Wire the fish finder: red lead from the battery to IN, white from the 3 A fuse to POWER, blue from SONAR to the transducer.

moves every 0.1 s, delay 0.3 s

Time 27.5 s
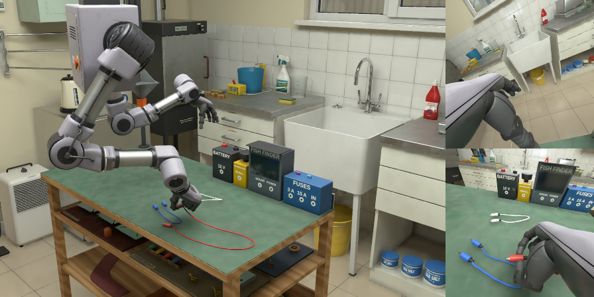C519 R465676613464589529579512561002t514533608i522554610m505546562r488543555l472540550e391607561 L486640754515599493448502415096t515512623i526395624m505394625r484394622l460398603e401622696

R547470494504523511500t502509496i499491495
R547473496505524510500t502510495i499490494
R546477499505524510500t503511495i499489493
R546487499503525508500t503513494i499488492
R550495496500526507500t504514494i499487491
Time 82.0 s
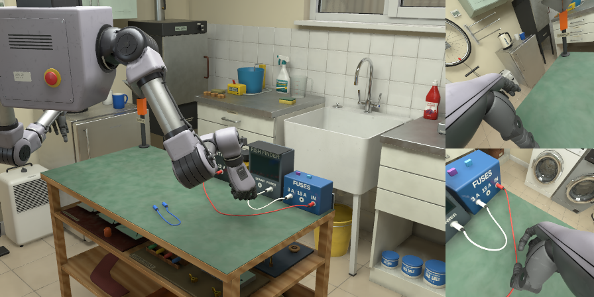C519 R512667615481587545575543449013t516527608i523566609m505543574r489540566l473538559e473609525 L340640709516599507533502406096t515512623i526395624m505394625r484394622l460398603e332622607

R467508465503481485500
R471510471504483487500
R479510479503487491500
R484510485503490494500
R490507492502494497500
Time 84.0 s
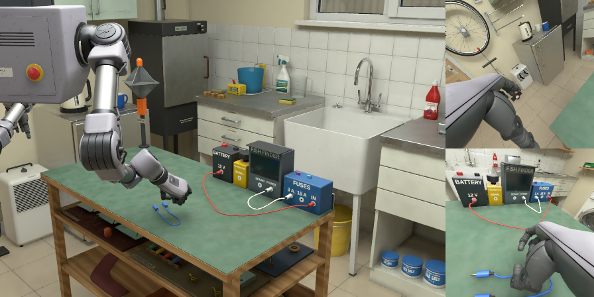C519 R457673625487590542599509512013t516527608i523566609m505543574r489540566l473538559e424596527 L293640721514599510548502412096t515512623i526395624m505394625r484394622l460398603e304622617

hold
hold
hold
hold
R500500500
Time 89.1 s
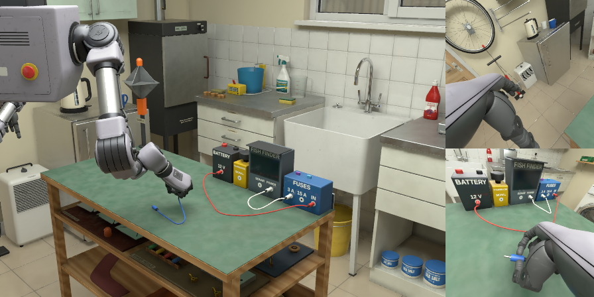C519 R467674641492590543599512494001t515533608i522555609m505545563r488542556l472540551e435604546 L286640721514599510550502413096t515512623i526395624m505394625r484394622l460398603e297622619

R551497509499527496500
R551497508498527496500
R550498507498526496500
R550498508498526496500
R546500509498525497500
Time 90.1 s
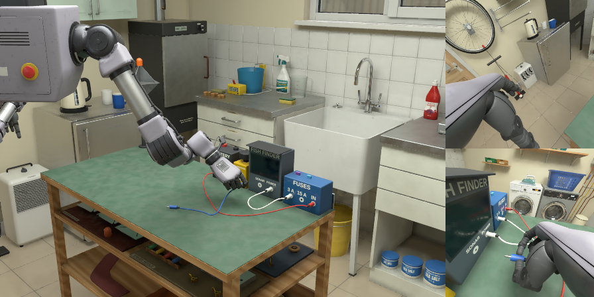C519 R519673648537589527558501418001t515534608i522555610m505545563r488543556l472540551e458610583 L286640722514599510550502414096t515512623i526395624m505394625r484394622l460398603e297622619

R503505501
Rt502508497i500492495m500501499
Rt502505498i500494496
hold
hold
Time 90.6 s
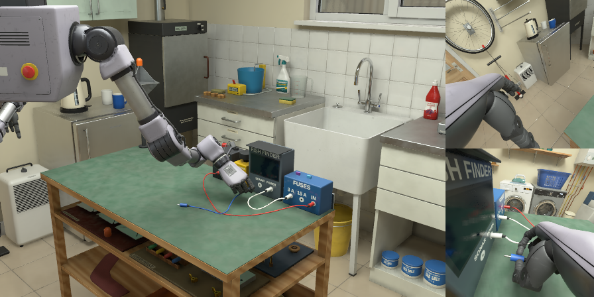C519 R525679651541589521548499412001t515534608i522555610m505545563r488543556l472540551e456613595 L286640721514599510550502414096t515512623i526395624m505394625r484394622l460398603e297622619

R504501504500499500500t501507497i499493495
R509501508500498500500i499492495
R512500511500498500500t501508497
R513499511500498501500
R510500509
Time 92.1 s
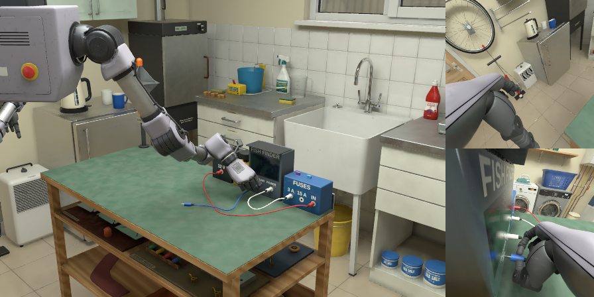C519 R532679658539589522551499414002t515534608i522555610m505546562r488543556l472540551e458612605 L286640721514599510550502413096t515512623i526395624m505394625r484394622l460398603e297622619

R503501503500501499500
R504499503500502499500t503508496i499491494
R504499504500502500500t503510496i499489493
Rt504512495i499488492
Rt505514494i499486490
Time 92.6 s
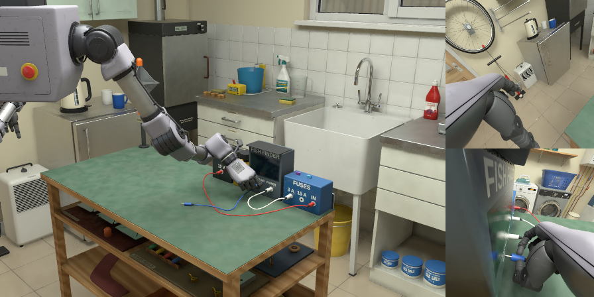C519 R532679659540589522550498413001t514534608i522555609m505546562r488543556l472540551e458611607 L286640721514599510550502413096t515512623i526395624m505394625r484394622l460398603e297622619

Rt505515493i499485489
Rt506517492i499483488
hold
R500497501t506515493i499485489
R496497497t506514493
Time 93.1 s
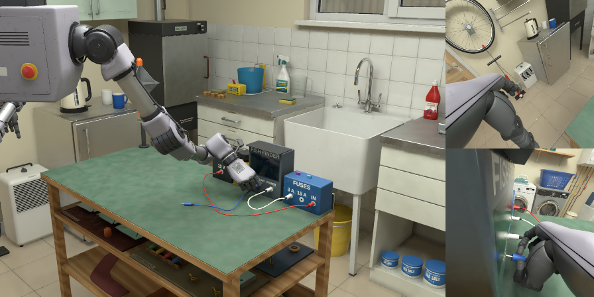C519 R533679659540589521549499413001t514535608i522555609m505546562r488543556l472540551e458611608 L285640721514599510550502413096t515512623i526395624m505394625r484394622l460398603e297622619

R493499492t505513493i499486490
R489502487t504509496i499490493
R489502488500501500500t503505498i499494496
R493502492
R497501496t503505498
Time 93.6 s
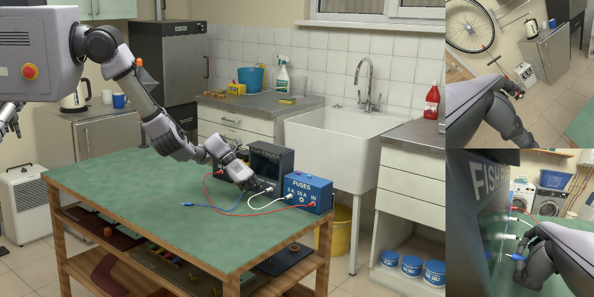C519 R530679657540589521549499413001t515534608i522555609m505546562r488543556l472540551e458612604 L286640722514599510550502414096t515512623i526395624m505394625r484394622l460398603e297622619

R499500498
hold
hold
R500500500500499500500
R503501502500497500500t502508496i499491494
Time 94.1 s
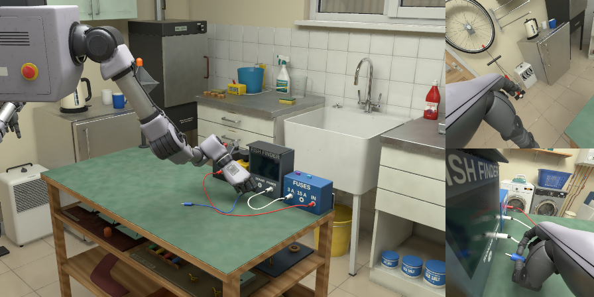C519 R528679654541589521548499412002t516534609i522555609m505546562r488543556l472540551e457613599 L286640721514599510550502413096t515512623i526395624m505394625r484394622l460398603e297622619

R506502505500494500500t502509496
R508502508500493501500t502511496i499489493
R509502509500493501500
R508501507500495500500
R505500505
R503499504
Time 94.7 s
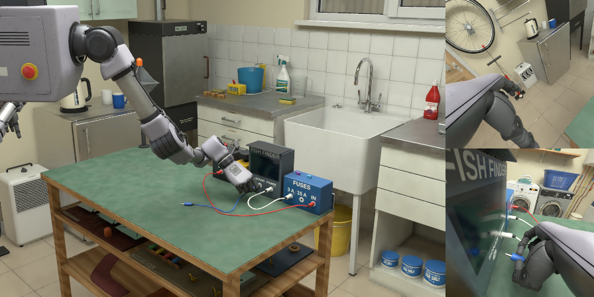C519 R530680656538589524555499416002t516534608i522555609m505546562r488543556l472540551e458612599 L286640721514599510550502413096t515512623i526395624m505394625r484394622l460398603e297622619

R503498503
R502498502
R500498501
R498497502t503508497i499490494
R498496502
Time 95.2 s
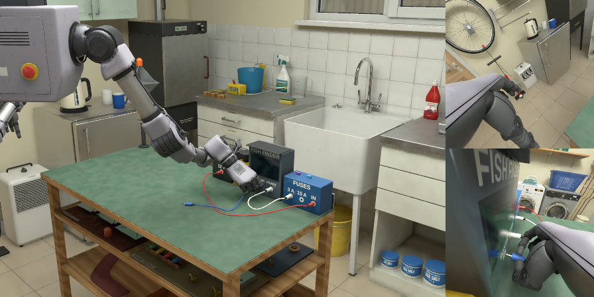C519 R533680659537589525558499419001t516534609i522555610m505546562r488543556l472540551e458612602 L286640722514599510550502414096t515512623i526395624m505394625r484394622l460398603e297622619

R500499501
R501502500t502511495i499489492
R502501501500501500500i499488492
R503499502500502500500
R503498503500502500500t503512495
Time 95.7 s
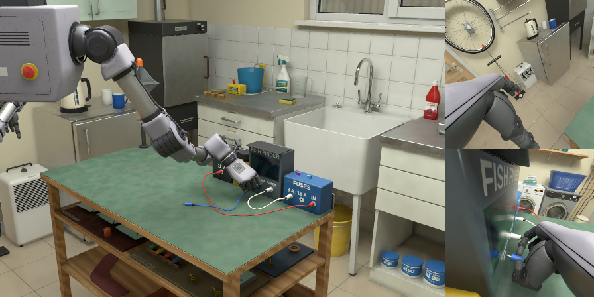C519 R532679659537589525558499419002t516534609i522555610m505546562r488543556l472540551e458612602 L286640721514599510550502413096t515512623i526395624m505394625r484394622l460398603e297622619

R503497503500502500500t504513494i499487491
Rt504515493i499486490
Rt505516491i499484488
R502498502t505518490i499483487
Rt505519490i499482487
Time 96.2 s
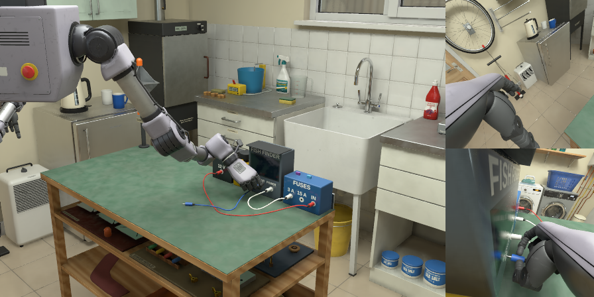C519 R533679659538589524555499417001t515534609i522555610m505546562r488543556l472540551e458611604 L286640721514599510550502413096t515512623i526395624m505394625r484394622l460398603e297622619

hold
R503498504500502499500
R504497505501504499500
R504497507501506499500
R504497507501507499500
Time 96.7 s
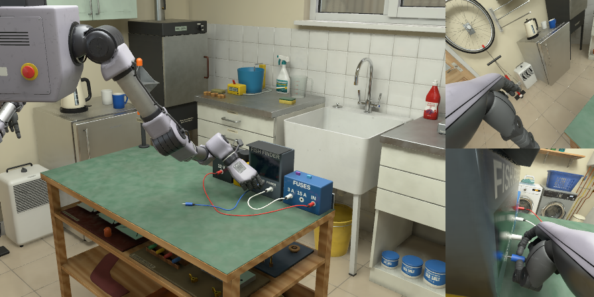C519 R533679659538589524555499417001t515534609i522555610m505546562r488543556l472540551e459611605 L286640721514599510550502413096t515512623i526395624m505394625r484394622l460398603e297622619

R505496508500506500500
R505496509500504500500
R505496509
R506496510
R507496511
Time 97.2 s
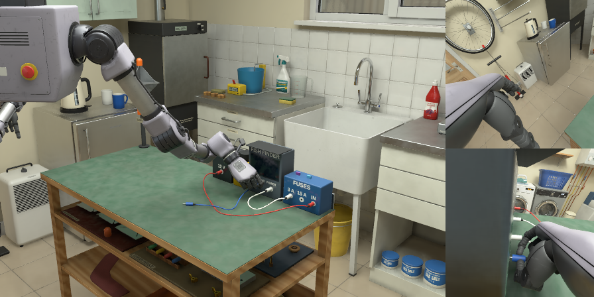C519 R534679661541589520546498411000t513535609i522555610m505546562r488543556l472540551e458610612 L285640721514599510550502413096t515512623i526395624m505394625r484394622l460398603e297622619

R507496512
R506495511t509517491i499481485
R505495510t506517490i499482487
R504497506
R503498501
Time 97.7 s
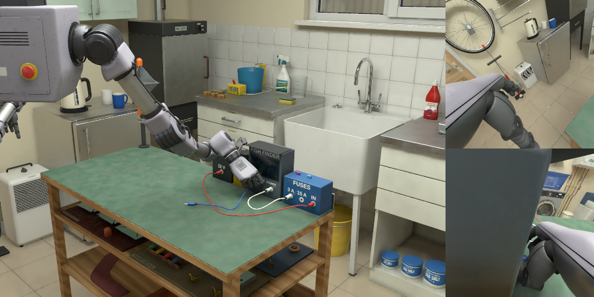C519 R535678662541589518545498411000t512536608i522556610m505546562r488543556l472540551e458610615 L285640721514599510550502413096t515512623i526395624m505394625r484394622l460398603e297622619

R500499499
R498500497
hold
R498500498500500500500
hold
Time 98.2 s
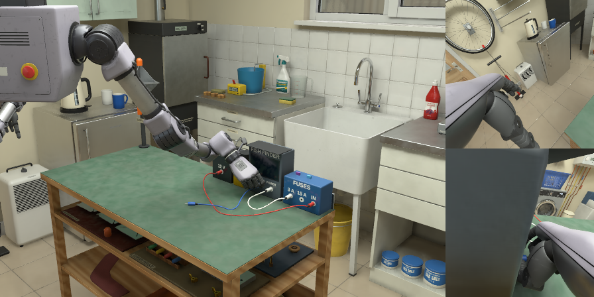C519 R535678662541589520545499411000t511536608i522555611m505546562r488543556l472540551e458610614 L286640721514599510550502414096t515512623i526395624m505394625r484394622l460398603e297622619

hold
R499501498t504511495i499489493
Rt501502499i500498499
R499500498t500499500i500501500
R499499498
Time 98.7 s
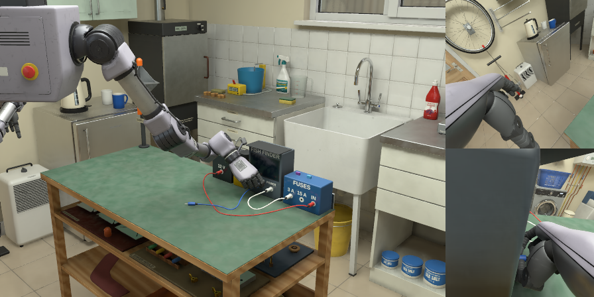C519 R535678662541589520545499411000t512536608i522555611m505546562r488543556l472540551e458610613 L286640722514599510550502414096t515512623i526395624m505394625r484394622l460398603e297622619

R498496498t500499500i500501500
R496492497t500499500i500502500
R495487493500497500500t500496500i500505500m500500501r500500501l500500501
R493483489500493500500t502493500i501508499m500499505r500499505l500499504
R489481486501487500500t503492500i501508499m500499506l500499504
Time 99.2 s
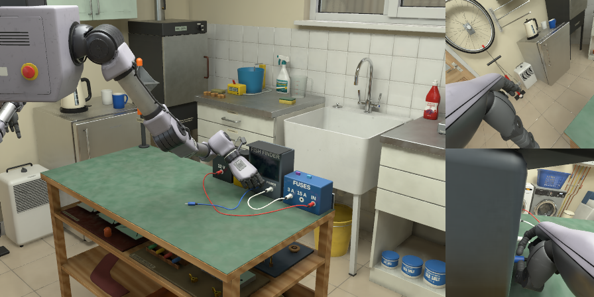C519 R534676661541589520545499411002t512534609i522557611m505546562r488543556l472540551e458610610 L286640721514599510550502413096t515512623i526395624m505394625r484394622l460398603e297622619

R486482486501481501500t503495500m500500506r500499505l500499504
R482485488500476501500t502498500m500500506r500499505l500499504
R479490492501473501500t501500500m500499505r500499505l500499504
R476495497501472502500m500499504r500499504l500499503
R474499500500472502500l500499502
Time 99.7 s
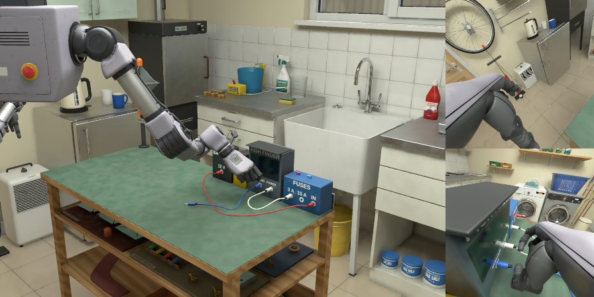C519 R527667654534589531569499427014t515526609i523566610m505545570r489541562l473539556e465607584 L286640721514599510550502413096t515512623i526395624m505394625r484394622l460398603e297622619

R473502503500472502500
R473503503501472502500m500500501
R473502502501472502500
R473502501501472502500
R473501502500471501500
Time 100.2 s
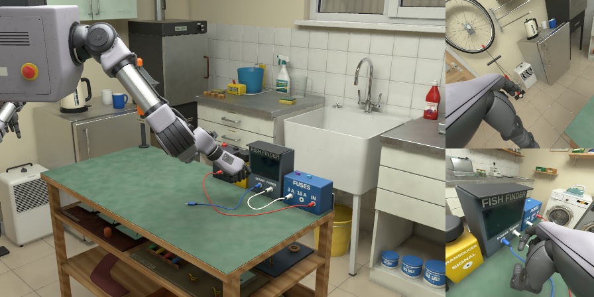C519 R512666655512589543596502471014t515526609i523566610m505544574r489540566l473537559e468598565 L286640722514599510550502413096t515512623i526395624m505394625r484394622l460398603e297622619

R474501503500472501500
R475501503500472502500
R474501503500472502500
R475501502500473501500
R474501502500472501500
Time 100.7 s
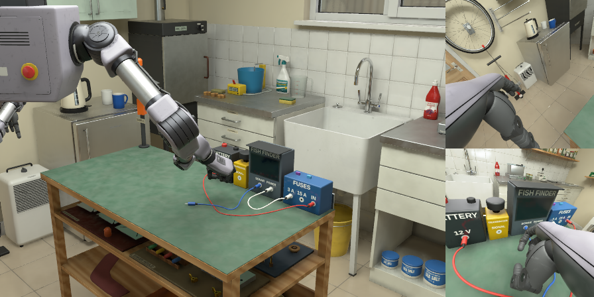C519 R496667656486590542597504523014t515526609i523566610m505544574r489540566l473537559e472588556 L286640721514599510550502413096t515512623i526395624m505394625r484394622l460398603e297622619

R475501503500472501500
R475502504499472501500
R474503504499472501500
R473503504499472501500
R474505504499473501500
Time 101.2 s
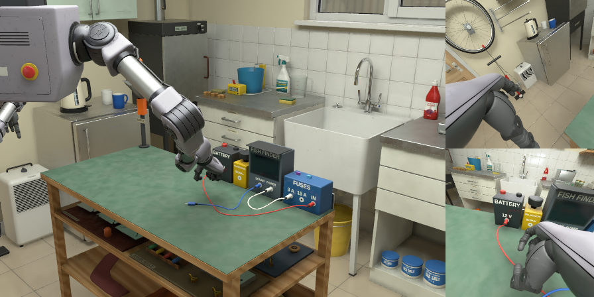C519 R483668657468590531577505564014t515526609i523566610m505544574r489540566l473537559e474584555 L286640721514599510550502413096t515512623i526395624m505394625r484394622l460398603e297622619

R474507504499473500500
R477507503499475500500
R479507502498478500500
R485505501498483500500
R489504501499488500500
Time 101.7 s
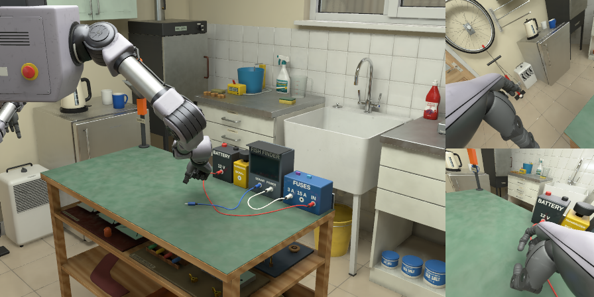C519 R466671658456590508531507595014t515526609i523566610m505544574r489540566l473537559e476586560 L286640721514599510550502414096t515512623i526395624m505394625r484394622l460398603e297622619

R495502501500493500500
R498501500500496500500
R499501500
hold
R500500500
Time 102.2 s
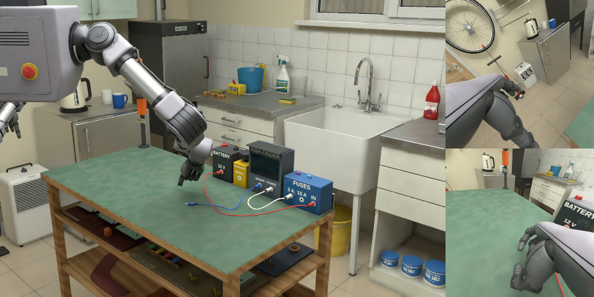C519 R461673658456590498512508599014t515526609i523566610m505544574r489540566l473537559e476589563 L286640721514599510550502414096t515512623i526395624m505394625r484394622l460398603e297622619

hold
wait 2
B500498495
B501492481
B502484463
B503479452
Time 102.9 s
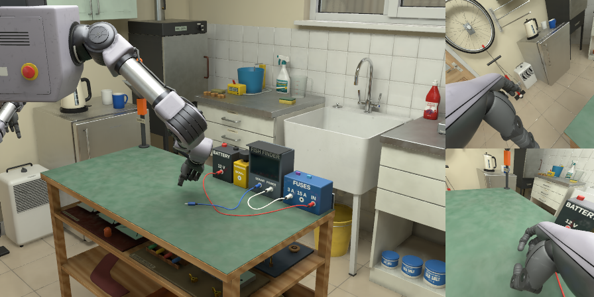C519 R461673658456590498511508599014t515526609i523566610m505544574r489540566l473537559e476589564 L286640721514599510550502413096t515512623i526395624m505394625r484394622l460398603e297622619

B503479451
B502484461
B501492480
hold
hold
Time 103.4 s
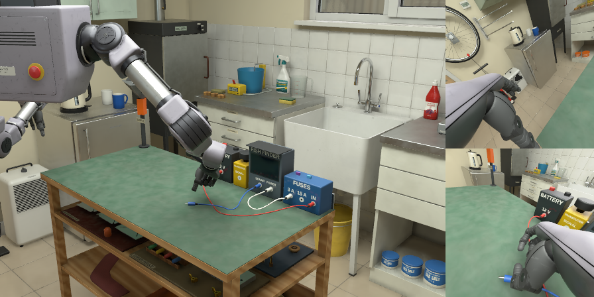C519 R480673642456590504526508596014t515526609i523566610m505544574r489540566l473537559e480589545 L316640731515599508537502407096t515512623i526395624m505394625r484394622l460398603e312622629

hold
hold
hold
hold
R496506500
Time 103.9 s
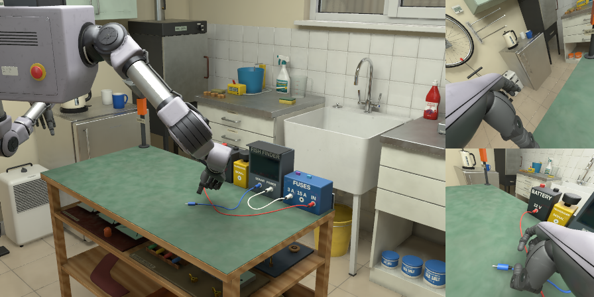C519 R481673640456590505528508596014t515526609i523566610m505544574r489540566l473537559e480589544 L319640732515599508535502406096t515512623i526395624m505394625r484394622l460398603e313622629

R492511501
R488516501
R488518501
R489520501
R491519501
